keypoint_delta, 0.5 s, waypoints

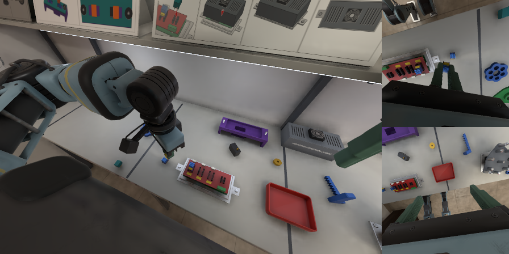R 277 165 64, 0 100 0, 92 0 -39, 110. L -69 338 198, -1 100 0, -63 -1 78, 13. Base. Head 23 49. Camera 424, 0 75 66, 100 0 0

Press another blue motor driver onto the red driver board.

R500500500 L595497463499500484506499513 B500500500
